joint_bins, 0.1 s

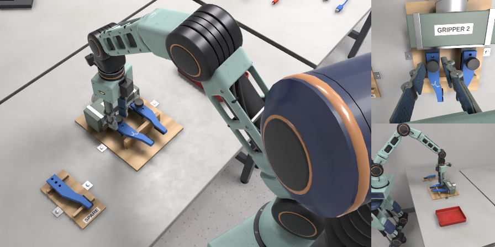R joints -27 39 -14 93 11 50 158, 546 155 938, 0 0 -100, 50 -87 0, 38. Torso joints 385. Base. Camera -110 398 1845, 48 -35 -81, -53 -84 5

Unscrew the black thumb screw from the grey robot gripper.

128 128 128 128 128 128 128 28 128 128 128 128
